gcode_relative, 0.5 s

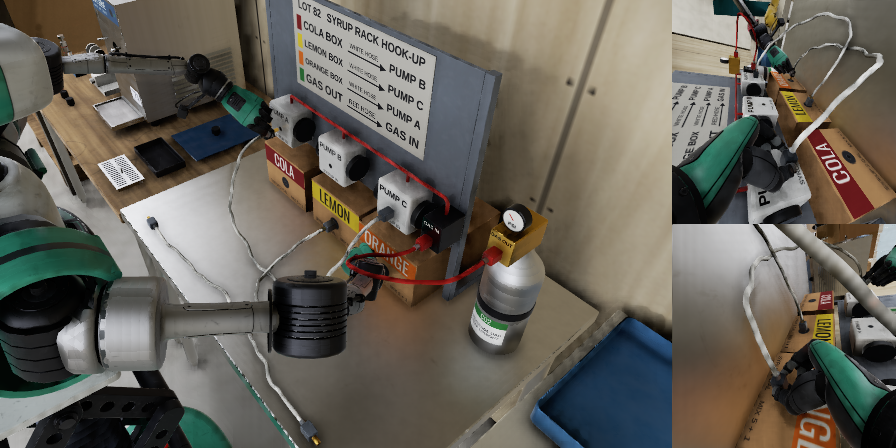R 613 -106 57, 64 1 -77, -2 100 0, 6, tips 16 32 124, 15 62 125, 7 45 62, -10 43 56, -22 41 51. L 612 315 233, 62 0 -79, 0 100 0, 7, tips 17 -31 123, 15 -61 125, 7 -45 62, -10 -42 56, -22 -42 51. Base. Camera 67 -695 944, 45 59 -67, 79 -61 -1

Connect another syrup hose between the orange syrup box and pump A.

T1 G91 G1 X-0.9 Y-0.7 Z1.2 A0.1 B-1.1 C0.4 S0.0
T2 G91 G1 X1.0 Y3.3 Z0.7 A0.3 B-0.8 C0.0 S0.0
